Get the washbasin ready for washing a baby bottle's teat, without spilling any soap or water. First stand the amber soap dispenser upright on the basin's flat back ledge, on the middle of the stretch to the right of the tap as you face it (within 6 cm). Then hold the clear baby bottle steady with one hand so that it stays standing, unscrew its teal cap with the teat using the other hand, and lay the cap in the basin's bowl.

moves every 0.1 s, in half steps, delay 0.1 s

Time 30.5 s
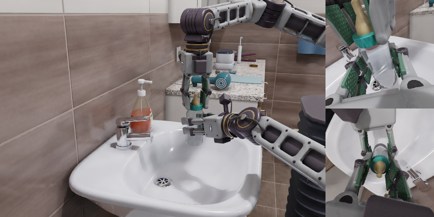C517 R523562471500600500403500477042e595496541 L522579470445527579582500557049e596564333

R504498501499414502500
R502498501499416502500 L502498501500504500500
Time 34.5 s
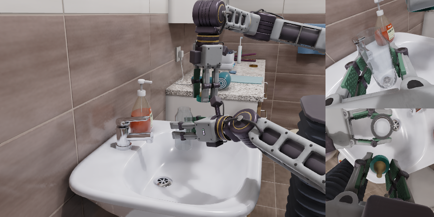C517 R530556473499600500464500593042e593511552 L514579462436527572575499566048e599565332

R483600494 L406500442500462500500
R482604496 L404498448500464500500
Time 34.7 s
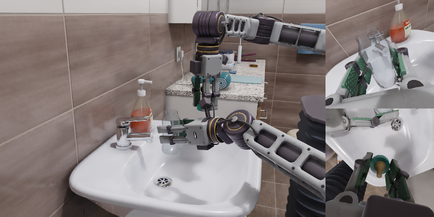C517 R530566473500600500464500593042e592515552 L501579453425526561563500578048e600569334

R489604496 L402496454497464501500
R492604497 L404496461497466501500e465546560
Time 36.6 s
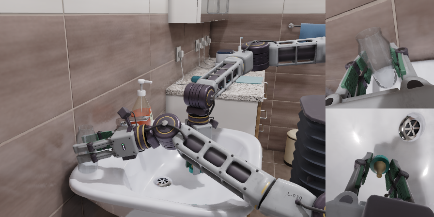C517 R526615472500600500464500593042e590538546 L447583436404525513513500599048e581589369

R504526499 L502508501
R504520501 L504506501
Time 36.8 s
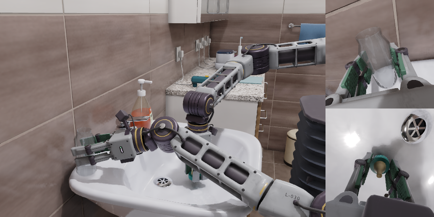C517 R526622472500600500464500593042e590541545 L446585436404525513513500599048e581590370

R502516501 L504506501
R502508501
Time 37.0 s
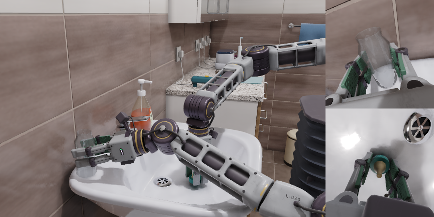C517 R526625472500600500464500593042e591542545 L446587436404524513513500599048e582590370

L502502501
hold
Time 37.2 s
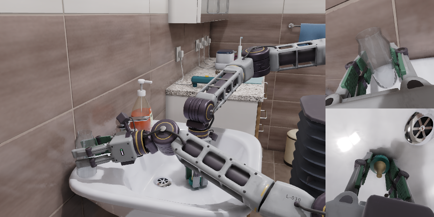C517 R526627471500600500464500593042e591543544 L446587436404524513513500599048e582590370

hold
R502500501
R502504501
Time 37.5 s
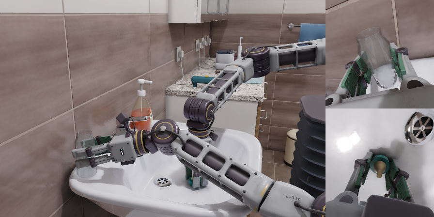C517 R526627472500600500464500593042e591543544 L446587436404524513513500599048e582590370

hold
hold
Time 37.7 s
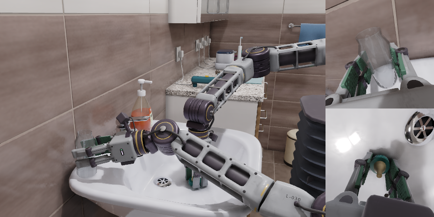C517 R526627471500600500464500593042e591543544 L446587436404524513513500599048e582590370

hold
R501502503
R501504503
hold
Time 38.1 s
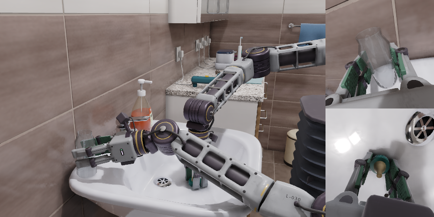C517 R526627471500600500464500593042e591543544 L446587436404524513513500599048e582590370

hold
R502506501500500500526 L502504501500500500531
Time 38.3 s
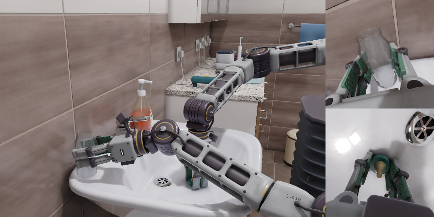C517 R526627471500600500464500593042e591543544 L446587436404524513513500599048e582590370

hold
hold
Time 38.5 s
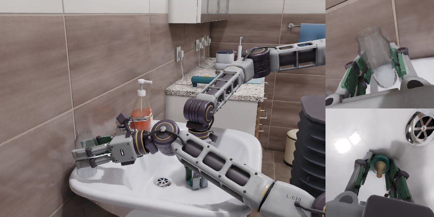C517 R526628472500600500464500593044e591544544 L446587436404524513513500599054e582590370

L502494501
R504498499
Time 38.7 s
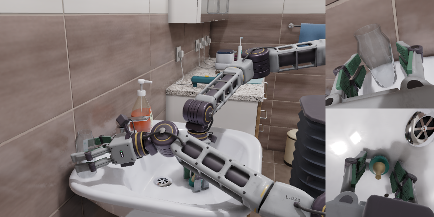C517 R526629472501600500464501593067e591544544 L446588436404524513513500599080e582591370

hold
R503486503 L513494500
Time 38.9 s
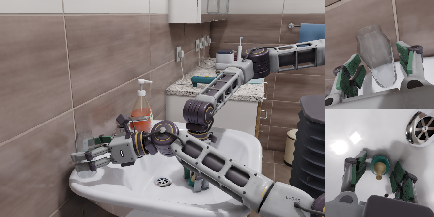C517 R526628471500600500464500593066e591544544 L446587436404524513513500599080e582591370

R504466501 L530494500
R502436501 L552488498e522502474
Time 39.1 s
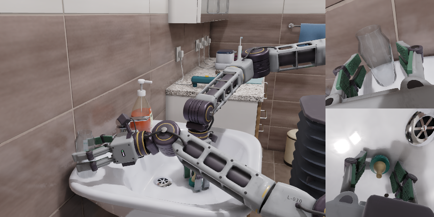C517 R526627472500600500464500593067e591543544 L447587436404524513513500599080e583591370

R502408501 L569480493e531500462
R506390502500500500540 L578468484e535496455
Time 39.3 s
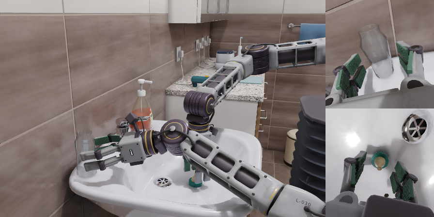C517 R526619472500600500464500593068e591540546 L454586436404524513513500599080e585591367

R511388504500500500540 L578458477e535490451
R523388508500500500540 L570444470e528480446
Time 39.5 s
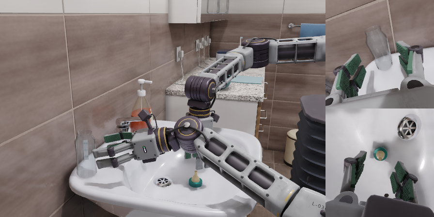C517 R527607472500600500464500593071e590535548 L463583434404524513514500599080e590591361

R536394513500500500535 L558430464e518470445
R546398519 L545430465500498500533e510468455
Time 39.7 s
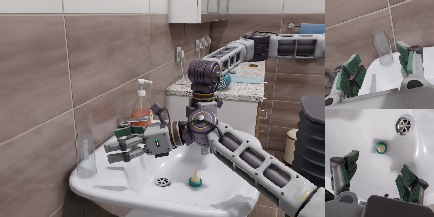C517 R528598472499600500464500593094e591529551 L468579431404524513514500599080e594589355

R556404522501500498500 L527444472
R554420522 L512464483
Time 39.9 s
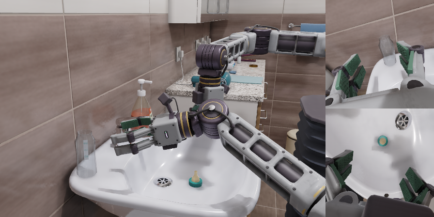C517 R533587474499600499464500593112e593524556 L473571427404524513513500599082e595585349

R545442516 L505484493
R528466510
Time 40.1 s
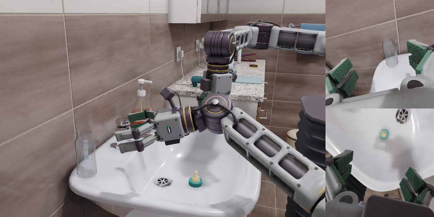C517 R540576477499600500464500593112e595519561 L475567425404524513513500599112e596583347

R513486505
hold
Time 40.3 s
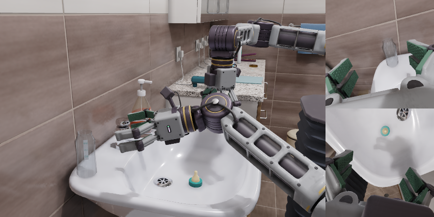C517 R542573478499600500464500593112e596518563 L475567425404524512513500599112e596583347

hold
L504496501
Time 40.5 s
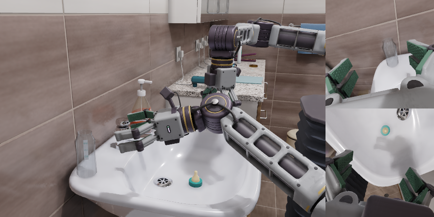C517 R542573477500600500464500593112e596518563 L475567425404524512513500599112e596583347

hold
hold
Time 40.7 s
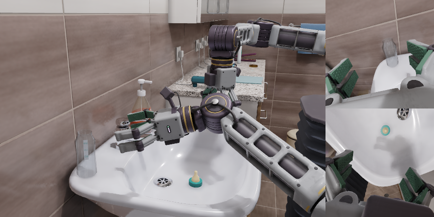C517 R542574477500600500464500593112e596518563 L475567425404524512513500599112e596583347

hold
hold
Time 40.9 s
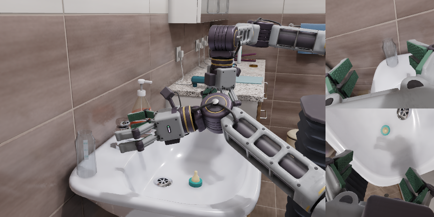C517 R542574478500600500464500593112e596518563 L475567425404524512513500599112e596583347

hold
hold
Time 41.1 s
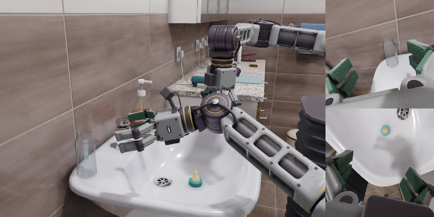C517 R542574477500600500464500593112e596518563 L475567425404524512513500599112e596583347

done
